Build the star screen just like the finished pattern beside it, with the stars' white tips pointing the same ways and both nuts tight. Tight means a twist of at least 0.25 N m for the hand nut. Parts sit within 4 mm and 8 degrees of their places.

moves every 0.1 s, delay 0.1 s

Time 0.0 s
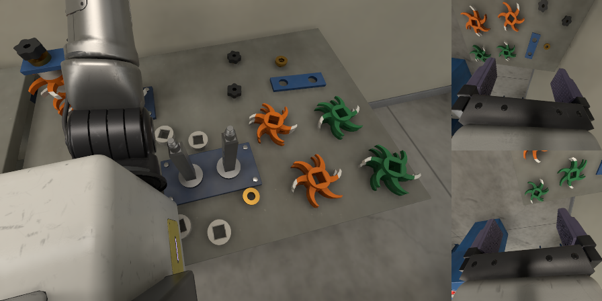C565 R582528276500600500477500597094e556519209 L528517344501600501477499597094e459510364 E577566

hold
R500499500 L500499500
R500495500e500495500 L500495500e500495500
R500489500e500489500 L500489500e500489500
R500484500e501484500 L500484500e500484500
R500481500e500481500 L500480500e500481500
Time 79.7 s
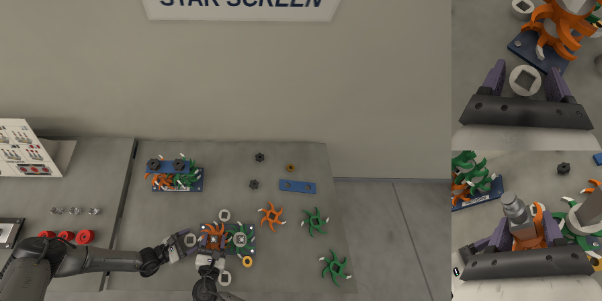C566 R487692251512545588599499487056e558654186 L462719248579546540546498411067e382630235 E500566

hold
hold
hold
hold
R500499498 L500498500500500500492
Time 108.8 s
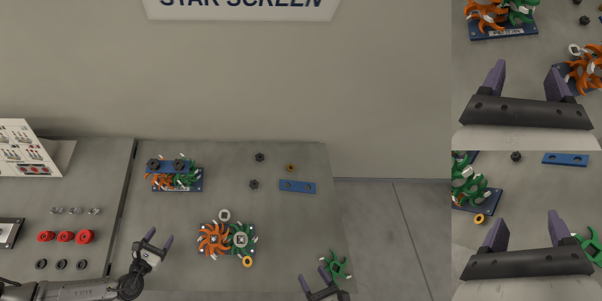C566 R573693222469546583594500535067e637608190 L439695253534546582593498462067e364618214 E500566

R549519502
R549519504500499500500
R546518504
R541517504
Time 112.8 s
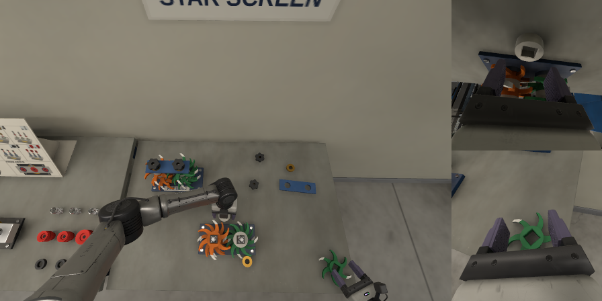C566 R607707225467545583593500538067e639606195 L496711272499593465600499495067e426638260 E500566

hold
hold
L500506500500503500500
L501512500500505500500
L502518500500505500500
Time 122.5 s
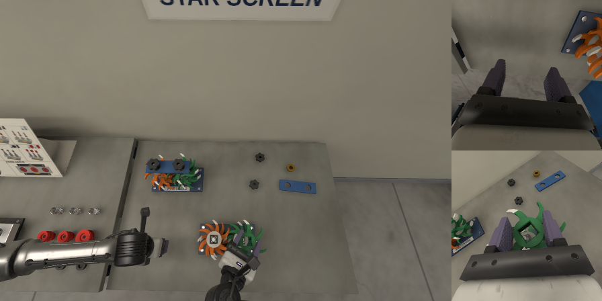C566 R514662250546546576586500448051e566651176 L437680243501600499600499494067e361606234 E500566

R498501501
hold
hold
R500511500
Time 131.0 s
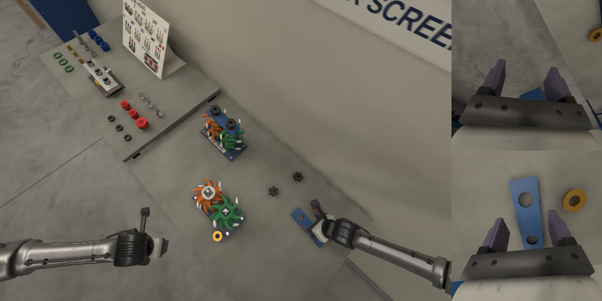C565 R589720263481595525578499563067e641616217 L440689245501600499600499493067e364614236 E500566

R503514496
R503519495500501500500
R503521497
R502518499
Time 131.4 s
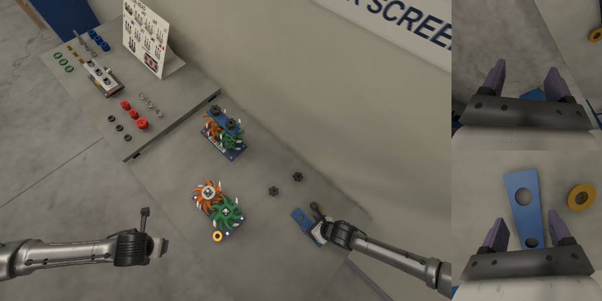C565 R590726261481595525579500562067e639619217 L440689245501600499600499493067e364614236 E500566

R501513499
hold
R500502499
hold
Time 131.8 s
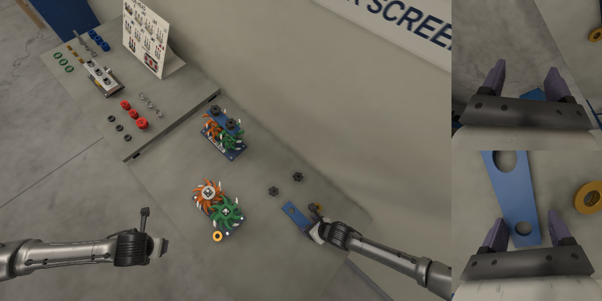C565 R591731261481595525579500562067e637622217 L440689245501600499600499493067e364614236 E500566

hold
hold
R500487500
R500475500
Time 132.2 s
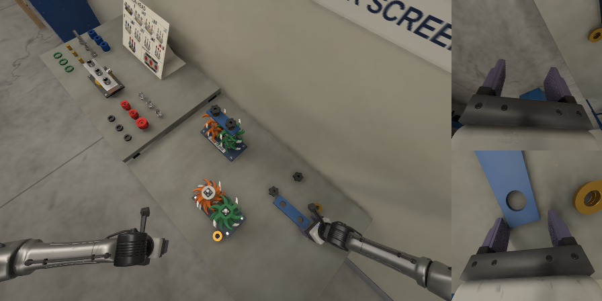C565 R590731261481595525579500562067e637623217 L440689245501600499600499493067e364614236 E500566

R501474501
R501479500
R500488500
hold
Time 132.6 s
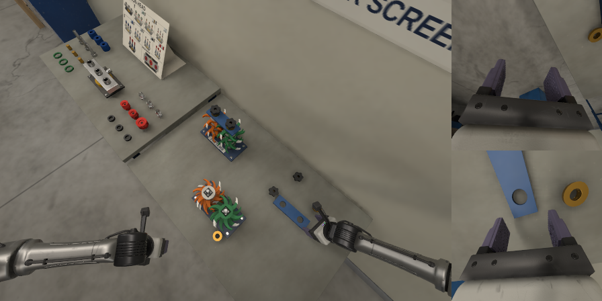C565 R591720261481595525579499562067e641615216 L440689245501600499600499493067e364614236 E500566

hold
hold
R492499508503498502500
R482499516506496505500
R473499524509495508500
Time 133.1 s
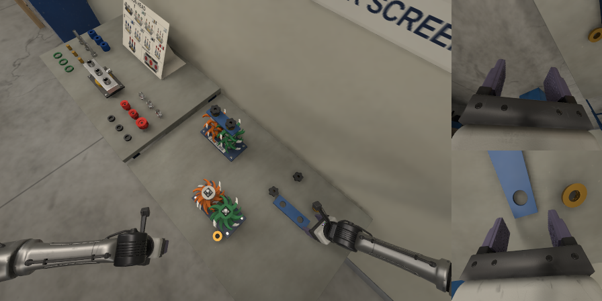C565 R590720262480594526578499563067e641615217 L440689245501600499600499493067e364614236 E500566

R468498528511494510500
R469501528511493510500e489513517
R472506524509493509500
R483514515505496505500
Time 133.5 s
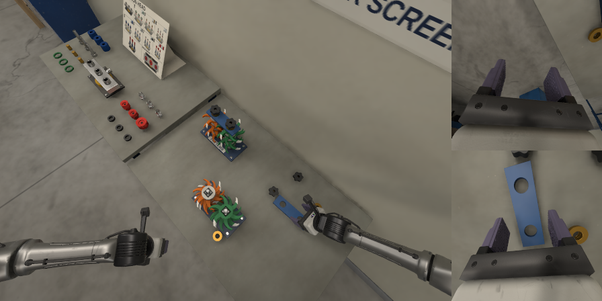C565 R577720274465586537572499570067e637621221 L440689245501600499600499493067e364614236 E500566

R494521504502499502500
R499521499
R501517500
R500509501
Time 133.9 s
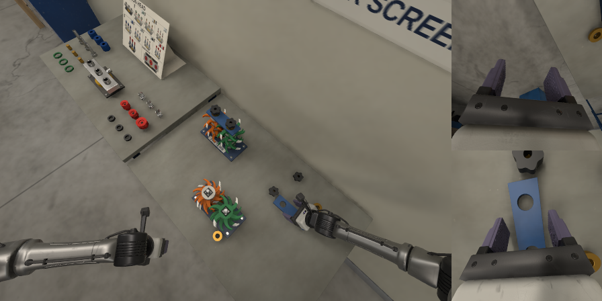C565 R572727277459582540569500572067e632628224 L440689245501600499600499493067e364614236 E500566

R500503500
hold
hold
R500500500500500500477 L500500500500500500488
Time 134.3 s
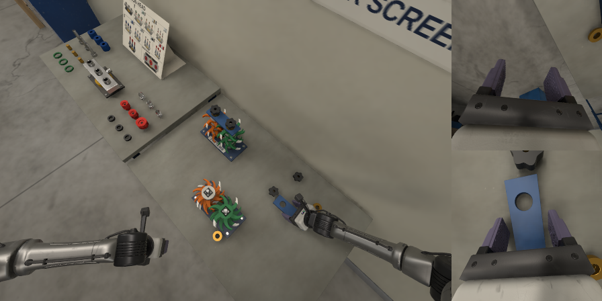C565 R572730278459582540569499572067e630629225 L440689245501600499600499493067e364614236 E500566

hold
hold
hold
hold
hold
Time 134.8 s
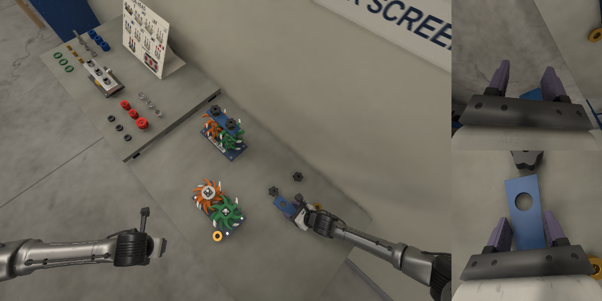C565 R572730278459582540569499572052e630629225 L440689245501600499600499493055e364614236 E500566

hold
hold
R500497500500500500492 L501500500
R498487500e507490502 L506503501503501499500
R495474501 L512507502506502499500
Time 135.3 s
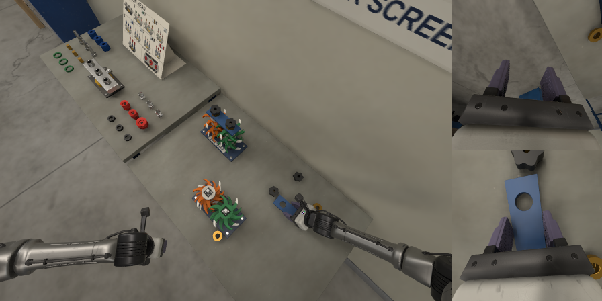C565 R572729277459582540569499572051e631629225 L441689245501600500600499493055e364615236 E500566

R484465502 L519510503509503498500
R471462502 L525513503512504497500
R462462502500501500500 L526514503513504497500
R459464502 L528514503513504497500
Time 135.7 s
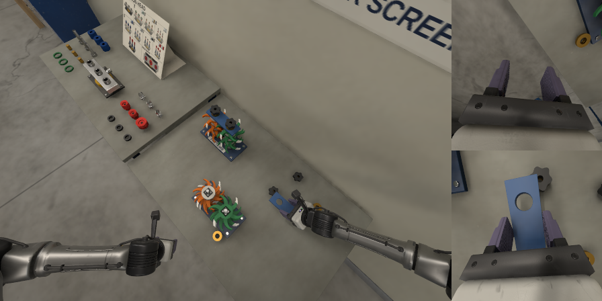C565 R563714278459582540570499572051e634623226 L450694246505599515599497488055e369622237 E500566

R458465502 L528514504514505497500
R458466502 L528514504514505497500
R458465502e488512510 L527514504513504496500
R459464502500501501500 L527514504513504496500
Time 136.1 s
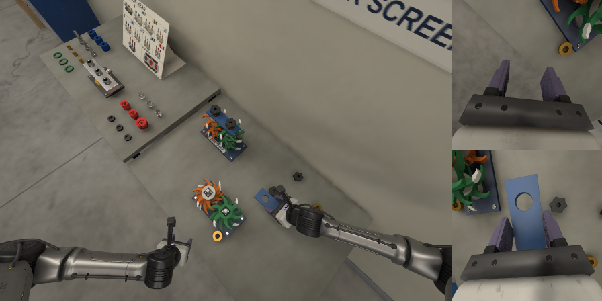C565 R544698279460582541570499571051e632625230 L462700247511593534598496480055e378633236 E500566

R458465502 L527514503514505497500
R458465502 L528514503514505497500
R457467502 L528513504513505497500
R456470502500501500500 L528513504513505496500
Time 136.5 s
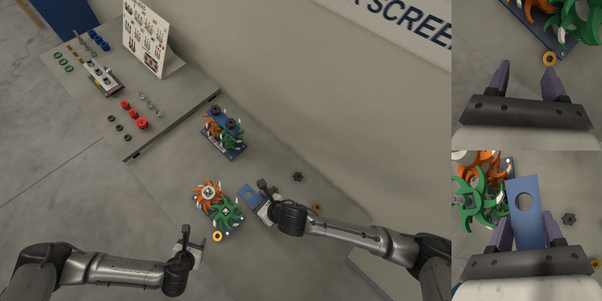C565 R526682280460582541571500571051e624632237 L474706249519584552596496472055e387642234 E500566

R452476503 L527513504514504496500
R449483503 L526513503513504497500
R450492503e451522517 L525511502512504497500
R453498503 L522510502510504497500
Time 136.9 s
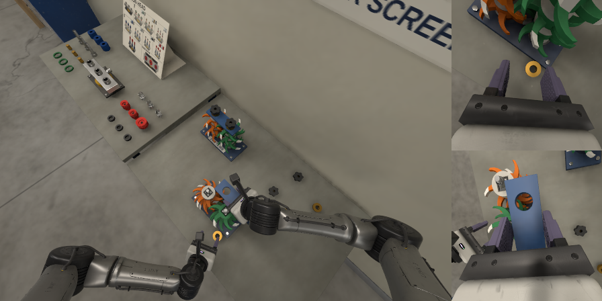C565 R505673281460582541571499570051e606641248 L487712250527570566594497465055e398650232 E500566

R463500501 L516508501507503498500
R476499501 L510505501505502499500
R489499500 L506502501
L502500500501500500500
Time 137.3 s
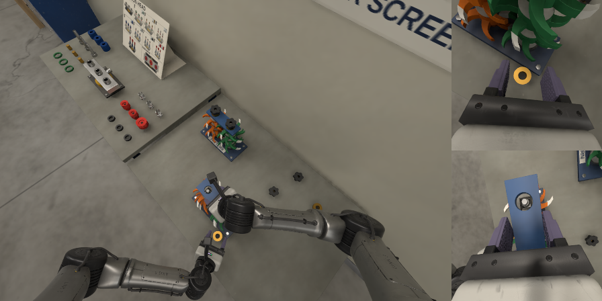C565 R491673282460582541571499570051e590647252 L493715251531563571592498461055e405654230 E500566

R500500500 Le501499503
hold
hold
hold
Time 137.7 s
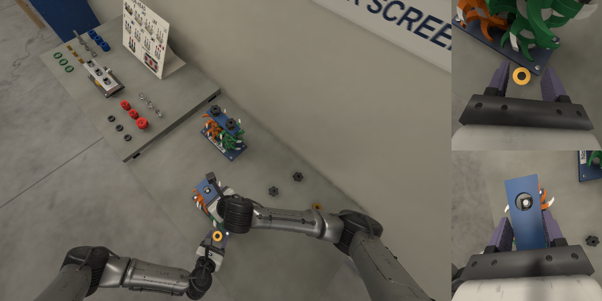C565 R490674282460582541571499570051e589647252 L493715251531562572592499461055e405654231 E500566

R500499500500501500500
R500503500 L500504502
R500510501 L499511504
R500516501 L499517505
R500519501 L500520506
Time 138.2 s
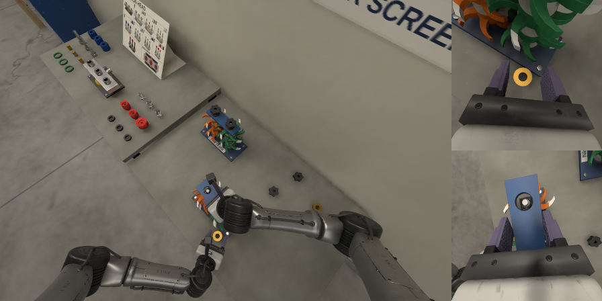C565 R490677282461582542572499569051e589647252 L493719252531562572592499461055e406654231 E500566

R500518500 L501519507
R500514500 L501515505
R500508500 L501510503
hold
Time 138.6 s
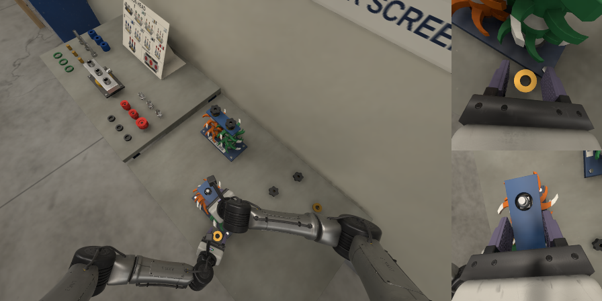C565 R490684283461582542572499569051e589648250 L493726254531562572592499461055e409656231 E500566

hold
hold
R500501500500500500516 L500500500500500500477
L500500500
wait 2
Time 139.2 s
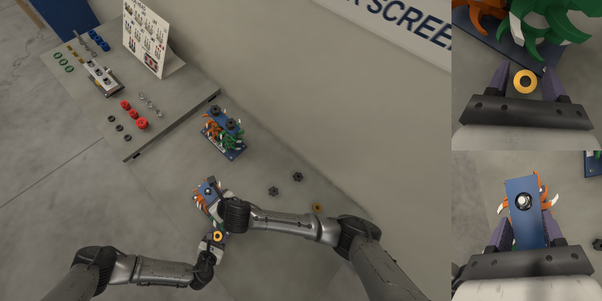C565 R490684283461582542572499569051e589649250 L493727254531562572592499461055e410656231 E500566

hold
hold
hold
hold
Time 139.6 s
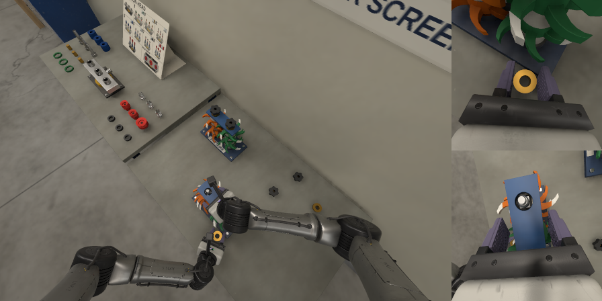C565 R490684283461582542572499569067e589649249 L493727254531562572592499461039e410656231 E500566

R500493500 L498497497500500500492
R501480500e500498503 L496493491
R511474500499501499500 L493484487
R528477499496502498500 L490472488
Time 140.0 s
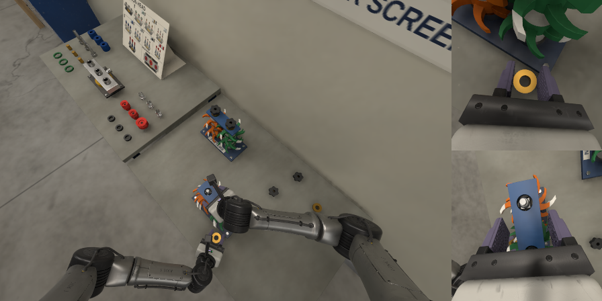C565 R491679283461582542572499569067e589648250 L492724252531562572592499461039e409656230 E500566

R543487500495504497500 L486465492e476488502
R551500500494505496500 L481464496
R553512500493505495500 L477465498
R552519500493505495500e538484483 L477464501
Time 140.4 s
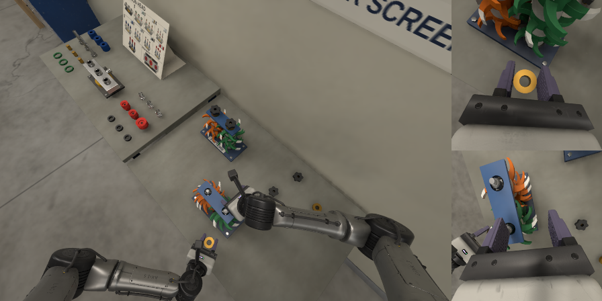C565 R510675282467587537576501565067e603642249 L485710248531563571592499461039e398651230 E500566

R551523500493505495500 L480464506
R550524499493505496500 L484464512
R550525499494505496500 L490466521
R550524499494505495500 L497469528
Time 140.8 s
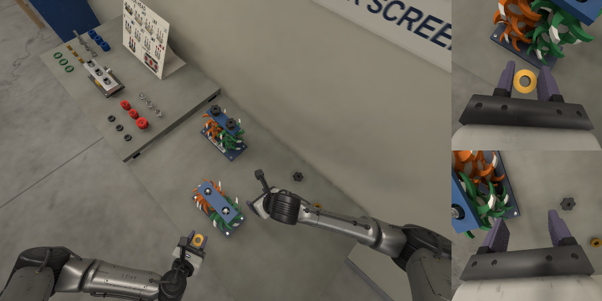C565 R532685282476592530581503558067e619634242 L477694252531563572592499461039e386642232 E500566

R550523499493505495500 L503472533e498489523
R549523499493504496500 L508475535e503491526
R549523500493504496500 L510478536
R550523499493505495500 L511480536
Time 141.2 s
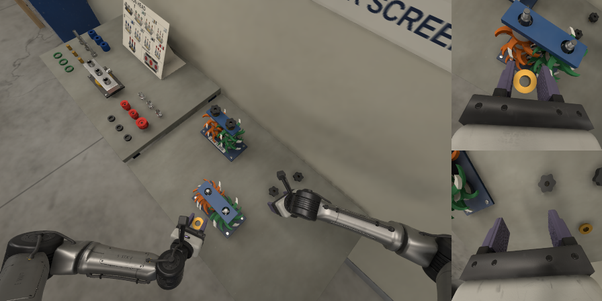C565 R554696281484596521585503553067e629626235 L479682267531562572592499461039e384637241 E500566

R550524499494505495500 L511480536
R550524498494505496500 L512479535
R550524498493505496500 L511480533
R549523499493505496500 L509483530
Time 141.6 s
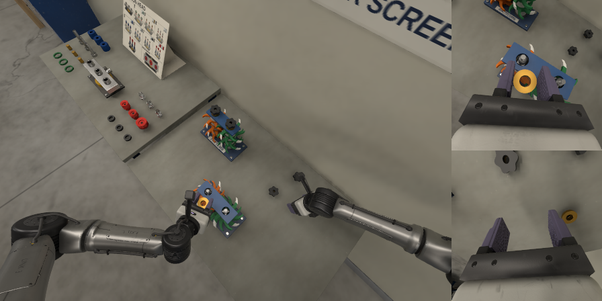C565 R579708280493599511589502545067e636619231 L484672284531562572592499461039e389633253 E500566

R548522500494505496500 L506486524
R547521499494504495500 L504490517
R540518498495503496500 L502494510
R528513498497503497500
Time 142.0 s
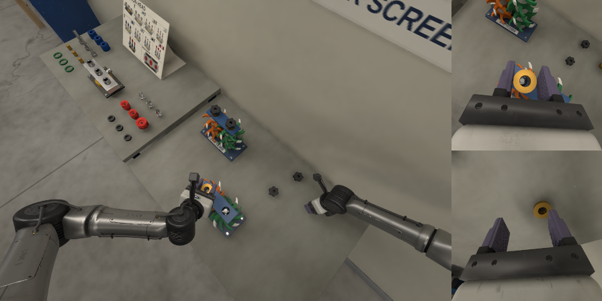C565 R598716280499600503592500539067e637617231 L486667292531562572592499461039e391631258 E500566

R516508499498502498500
hold
R501500501
hold
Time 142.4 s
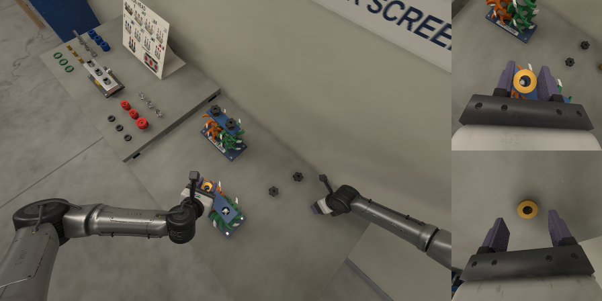C565 R603719280500600500593499537067e637617231 L486667292531562572592499461039e391630259 E500566

hold
R500503500 L499508500
R501507500 L499516500
R501510499 L499518500
R501512499 L500517499
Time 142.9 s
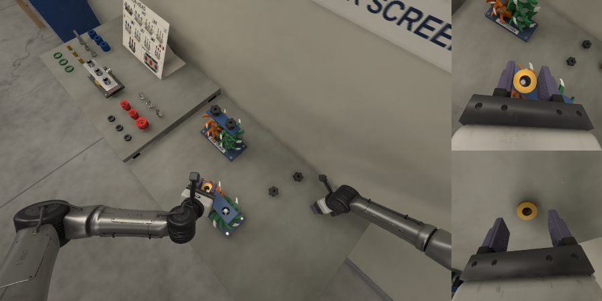C565 R604721280501600500593499537067e636618231 L486671292531562572592499461039e391631258 E500566

R501514500 L500514499
R500514501 L500511500
R500512501 L499510500
R500510500 L500509500
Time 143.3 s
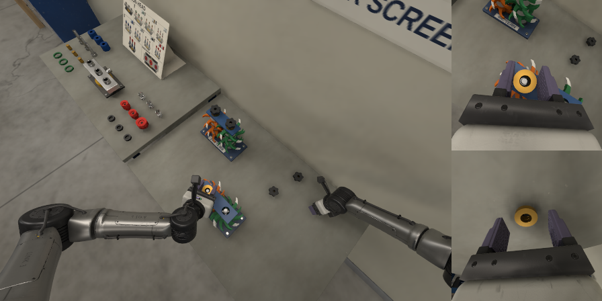C565 R604726280501600500593499537067e634621232 L486677292531562572592499461039e392633256 E500566

R501508499 L500508500
R500506500 L500508499
L499507498
hold
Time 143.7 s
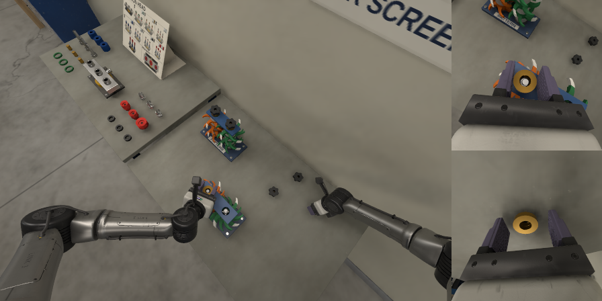C565 R604730280501600500593499537067e632624232 L486680293532561572592499461039e392634255 E500566

hold
hold
L499504499
hold
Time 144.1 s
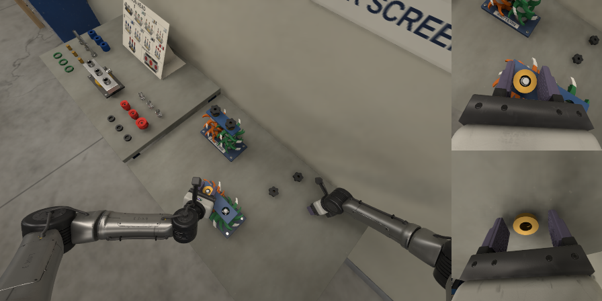C565 R604730280501600500593499537067e632624232 L486681292531562572592499461040e392635255 E500566

R500499499
hold
hold
hold
